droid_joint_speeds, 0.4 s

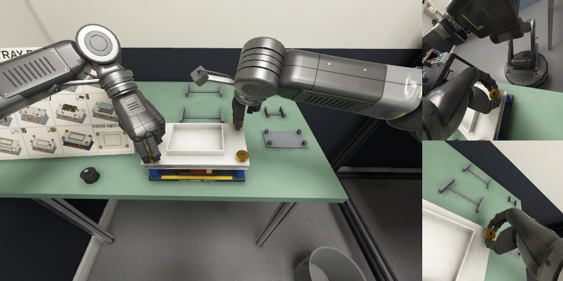R joints 113 28 -88 103 65 -90 82, 556 -69 104, 0 0 -100, 99 -13 0, 22, tips 16 29 124, 24 66 125, 7 66 124, -10 43 56, -22 42 51. L joints 111 42 -88 91 134 -96 -85, 442 159 105, 0 0 -100, 75 66 0, 21, tips 16 -29 124, 24 -64 125, 6 -66 125, -10 -43 56, -22 -42 51. Torso joints 162. Base. Head 1 35. Camera 180 2 421, 69 1 -72, 1 -100 0

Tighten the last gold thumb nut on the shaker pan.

[0.26, -0.22, -0.34, -0.17, 0.24, -0.15, 0.69, 0.74, -0.001, -0.028, 0.006, 0.005, 0.023, 0.005, 0.001, 0.016, 0.003, 0.000, 0.000, 0.000, 0.000, 0.000, 0.000, 0.04, -0.19, -0.07, -0.12, -0.01, -0.32, -0.53, 0.74, 0.006, 0.028, 0.006, 0.004, -0.023, 0.005, 0.000, -0.014, 0.004, 0.000, 0.000, 0.000, 0.000, 0.000, 0.000, 0.002, 0.000, 0.000, 0.000, 0.00, 0.00]
